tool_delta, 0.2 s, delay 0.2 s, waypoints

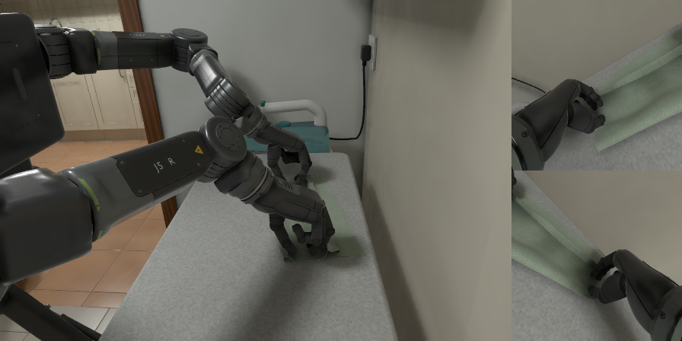R 48 358 473, 8 100 0, 99 -8 10, 17, tips 15 31 124, 24 62 125, 6 62 125, -10 40 66, -21 39 60. L 52 359 715, 9 100 1, -99 9 -9, 16, tips 15 -31 124, 24 -62 125, 6 -62 125, -10 -40 66, -21 -39 60. Camera 1254, -3 42 91, 100 7 0

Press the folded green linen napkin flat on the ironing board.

R500500500500500500500t500501500i500500500m500500500r500501499l500500500 L499501501500500500504t500500500i499493501m499496500r500500500l500499500
